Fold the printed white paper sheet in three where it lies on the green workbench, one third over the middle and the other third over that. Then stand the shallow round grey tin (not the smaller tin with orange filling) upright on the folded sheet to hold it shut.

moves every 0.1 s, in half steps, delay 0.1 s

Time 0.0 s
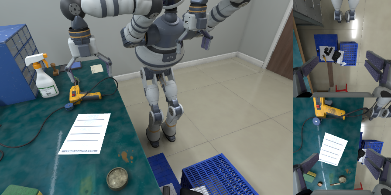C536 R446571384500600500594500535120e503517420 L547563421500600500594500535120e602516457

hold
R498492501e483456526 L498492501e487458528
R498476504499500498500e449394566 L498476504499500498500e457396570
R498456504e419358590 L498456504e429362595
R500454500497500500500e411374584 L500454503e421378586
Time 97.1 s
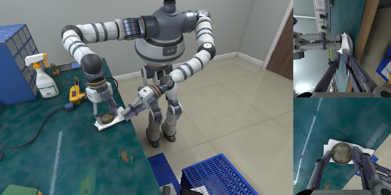C536 R454612375504600496566501575060e416546434 L474614379420534450529594518012e572574446

R500512500 L499492498
R500508500 L499480498
L503468500
R498504501 L508460503498500501500
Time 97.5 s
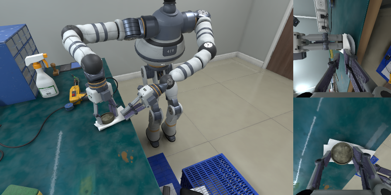C536 R454612375503600496566501575060e416546434 L474612380420534450529594518014e572574445

L521452511498500504500
L529450517497500505500
L525466513
L510486505
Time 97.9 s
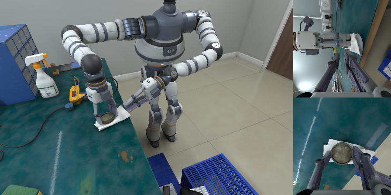C536 R454612375504600496566500575060e416546434 L478602382420532449527595517014e580574445

hold
hold
hold
R502502499507500508500
R502500499515500517500
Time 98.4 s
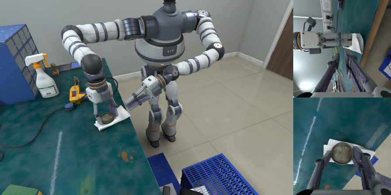C536 R454612375504600496566500575060e416546434 L478602382419531450526595516014e582575445

R505496496519500521500
R505496496517500520500
R501498502512504514500
R497500505505506506500
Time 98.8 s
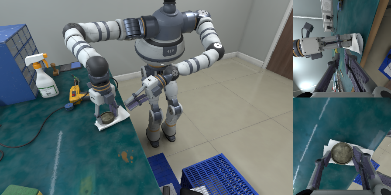C536 R454612375492599507566500575060e423542426 L478602382419531450526595516014e582575445

R495504510501506502500
R495506510500506500500
R498508510500506500500
R499510508500506500500
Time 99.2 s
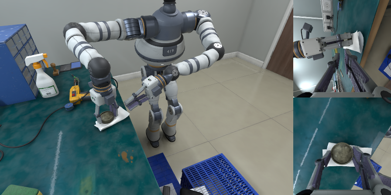C536 R454612376490599509569500572060e423542426 L478602382419531450526595516014e582575445

hold
hold
hold
hold
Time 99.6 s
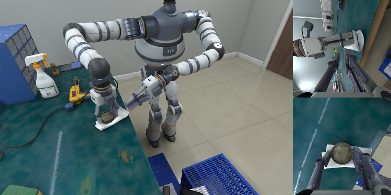C536 R454613377490599510571500570060e422542427 L478602382419531450526595516014e582575445

hold
L491506526502492499500
L484512549503482497500
L480518553503478497500
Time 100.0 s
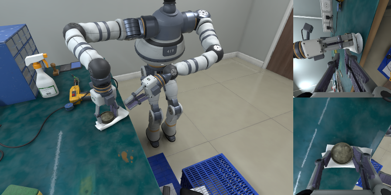C536 R454613377490599510571500570060e423542427 L477603386421532448527595518014e582578447

L476526540502480496500
L477534523e459560541
L484536509500494500500e462554542
L489536499e469542535
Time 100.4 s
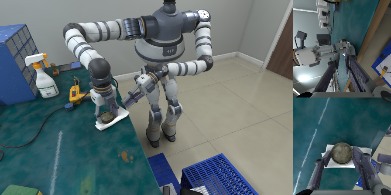C536 R454613377490599510571500570060e423542427 L473608392428535440527594522014e576594455

L492532497e476528527
L495524497e485518519
L499518498e491512514
Le495508507
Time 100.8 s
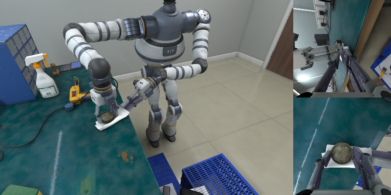C536 R454613377490599510571500570060e423542427 L472613392428534440526594522014e571600461

L499506498
hold
hold
hold
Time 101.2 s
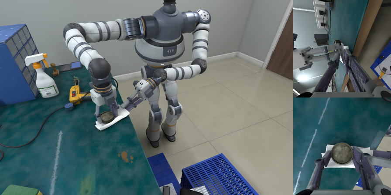C536 R454613377490599510571500570060e423542427 L472614392428534439526594522013e570601462

R500502500500500500510
hold
hold
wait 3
R500492500499502498500
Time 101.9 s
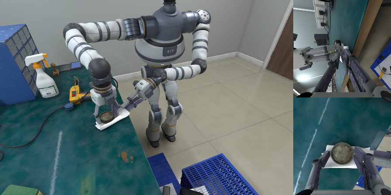C536 R454613377490599509571501570070e423542427 L472614392428534439526594522013e570601462

R500480500497504497500
R503470495495508497500
R509466486493512495500
R517474474488516492490
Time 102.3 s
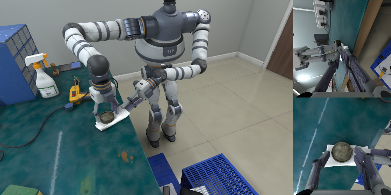C536 R454610377492599508573501568070e421542428 L472614392428534439526594522013e570601462

R524486458484520490500
R526502451482522489478e511504491
R523514456484520490500e506510492
R515518471488514492500
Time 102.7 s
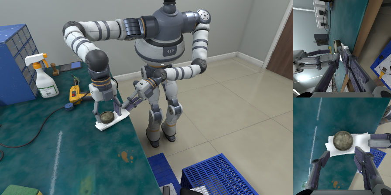C536 R458607370498600499581502558070e423541427 L472614392428534439526594522013e570601462

R507512486 L500504500
hold
R500500500
hold
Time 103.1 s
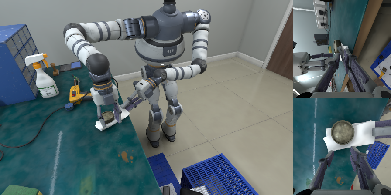C536 R460609366501600494585502553048e423542426 L472614392428534439526594522013e570601462

hold
hold
R500512500500502503500
R500522500501502504500
R498522501501504502500
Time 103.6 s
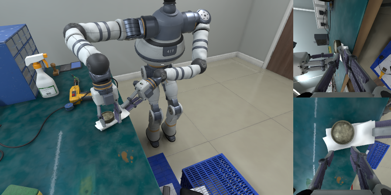C536 R460610366501600493585503552048e423542426 L472614392428534439526594522013e570601462

R494514502502508499500
R491514505503514497500
R491516505505516496500
R491516505505516496500
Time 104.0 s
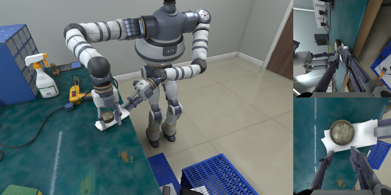C536 R459612367500600494588503548048e423543426 L472614392428534439526594522013e570601462

R491512505505514496500
R493510504503510497500
R494510502503506497500
R497510503502504499500
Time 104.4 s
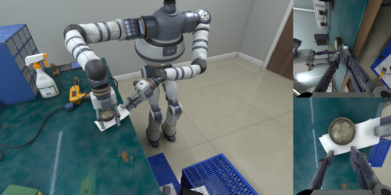C536 R458614368502600497592499539048e423544426 L472614392428534439526594522013e570601462

R498510501500502500500
R498510501498500501500
hold
hold
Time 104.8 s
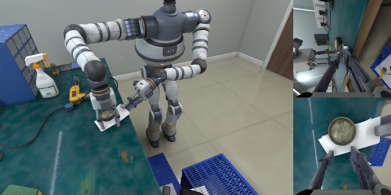C536 R458615368503600497593499538048e423544426 L472614392428534439526594522013e570601462

hold
R498494501
R497478503501498502511
R495464510500492500500
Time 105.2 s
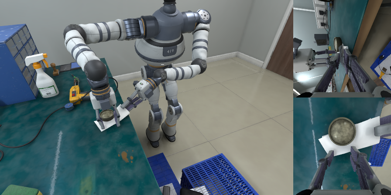C536 R458614368502600497593499538048e423544426 L472614392428534439526594522013e570601462

R493456522500482500522
R485466540501474502500
R479482555503470503500
R478498560503468503500
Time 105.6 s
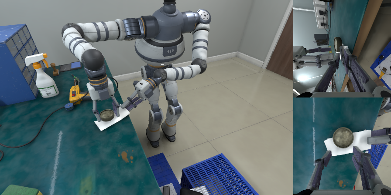C536 R456606373502600497587500550070e419543431 L472614392428534439526594522013e570601462

R481508551501468502500
R488510529501478502500
R495506512
hold
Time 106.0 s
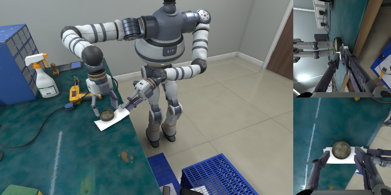C536 R453607382501600498577501564070e413547438 L472614392428534439526594522013e570601462

hold
hold
R497514500
R497526500500500500497
R497528500
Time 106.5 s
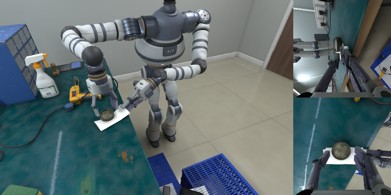C536 R453608382501600498577500564070e413547438 L472614392428534439526594522013e570601462

R500522500
hold
R500506500
hold
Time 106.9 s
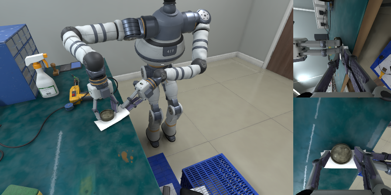C536 R452613382501600498577500564067e413548438 L472614392428534439526594522013e570601462

R500500500500500500487
R500500500
hold
hold
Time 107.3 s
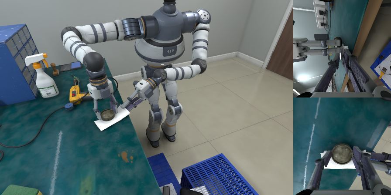C536 R452613382501600498577500564060e413548438 L472614392428534439526594522013e570601462

R500500500500500500491
hold
hold
R499492498
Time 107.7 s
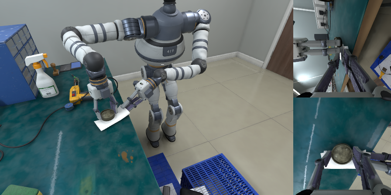C536 R452613382501600498577500564060e413548438 L472614392428534439526594522013e570601462

R503484497
R512482492
R522486489
R528492486
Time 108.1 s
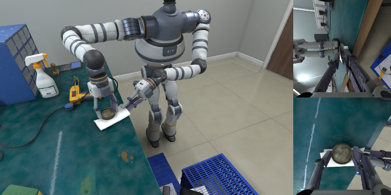C536 R454610381501600498577500564060e414547438 L472614392428534439526594522013e570601462

R529500485
R522508489
R512514495
R504516499
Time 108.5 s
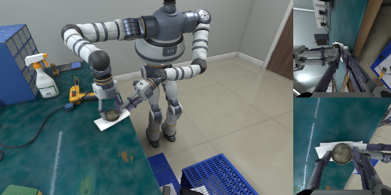C536 R459611379501600498577500564060e417545433 L472614392428534439526594522013e570601462

R500516500
R500512500
hold
hold
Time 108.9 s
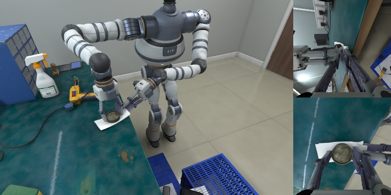C536 R459612379501600498577500564060e417545433 L472614392428534439526594522013e570601462

L502498499
L504494502
L514490509
R502504499500500500510 L526484520500502500500e528514510
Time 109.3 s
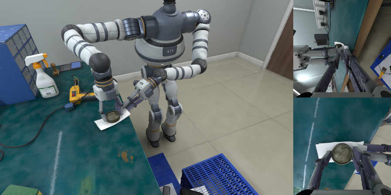C536 R459612379501600498577500564060e417545433 L472613392428534439526594522014e571601462

R502502499500500500508 L545474530498504501500
L560462538497508503500
L574452542497512505500
L581442538495514507500
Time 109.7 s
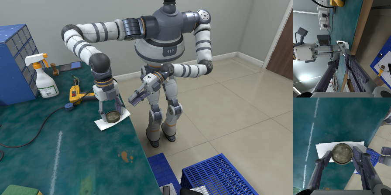C536 R459612379501600498577500564060e417545433 L482608399426533441526595520014e580604464

R500508500 L582436532494516508500
R500514500 L572436527494516508500
R500516500 L554450519497514508500
R498514501 L535466512498510507500
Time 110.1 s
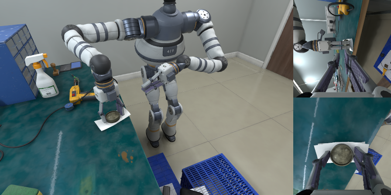C536 R459614379501600498577500564068e417545432 L497596405419527447523596514014e600600464

R500510500 L517484504498506504500
hold
R500504500500500500500
L500500500
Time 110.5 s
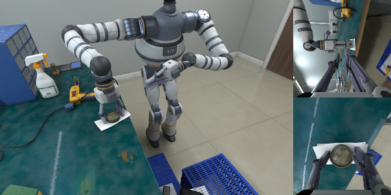C536 R459615379501600499576500564068e418545432 L500593406417524450521597512014e607596464

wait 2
R499504498500502500500
R497504497500504500500 L500500500
R492504494500508500500
R485504489500512500500
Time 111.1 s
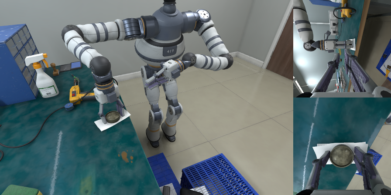C536 R459615379502600499577500564069e418545432 L500592406417524450521597512014e607596464

R475504484500520500500
R473504481500524500500
R480504486498518501500
hold
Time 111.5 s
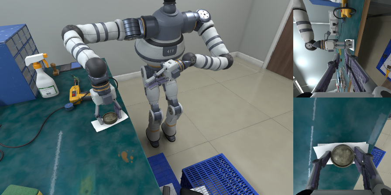C536 R455615376502600499584499554068e418545432 L500592406417524450521597512014e607596464

hold
hold
R486504491501510502500
R476504481501520502500
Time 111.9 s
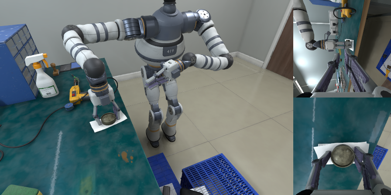C536 R454615375502600499586499552068e418545432 L500592406417524450521597512014e607596464

R463504474498528501500
R458504470498534501500
R454504469498538501500
R455504467498540501500
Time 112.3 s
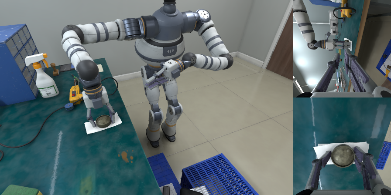C536 R449615371502600499593499536068e418545431 L500592406417524450521597512014e607596464

R455504467498540501500
R457504469500538503500e511508488
R463504474500532503500e509506489
R472504480498524501500
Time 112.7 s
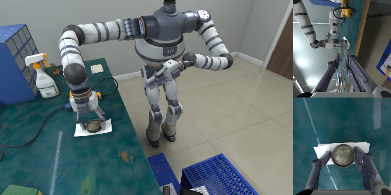C536 R440615365501600499599499510068e420545429 L500592406417524450521597512014e607596464

R481504487497514503500
hold
hold
hold
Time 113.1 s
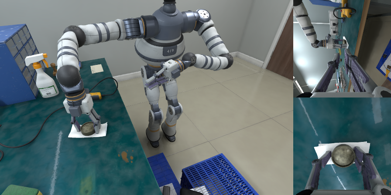C536 R437615362501600498600499500068e421545428 L500592406417524450521597512014e607596464

R500498500
R503492500501500502507
R504480499
R503466500500500500518
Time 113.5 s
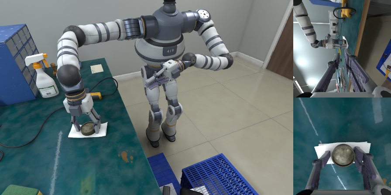C536 R437615362500600498600500499068e421545428 L500593406417524450521597512014e607596464

R503444503
R502424509500500500521
R507408520
R512400538
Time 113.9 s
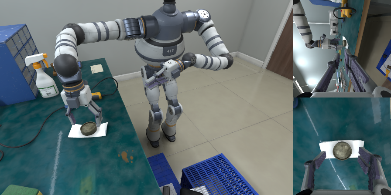C536 R438604363501600498600499500090e420543429 L500592406417524450521597512014e607596464

R518404554
R520418562
R519442558
R516464545
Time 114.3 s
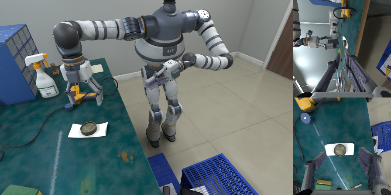C536 R441586372500600497600500500090e416541436 L500592406417524450521597512014e607596464

R510482526
hold
hold
hold
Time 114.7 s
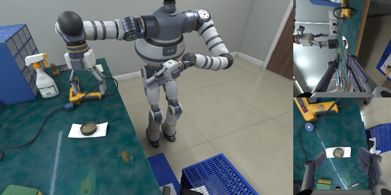C536 R443581378500600498600500500090e414542438 L500592406417524450521597512014e607596464

L500500500500500500540
L500500500500500500540
L500500500500500500540
L500500500500500500540
L500500500500500500540
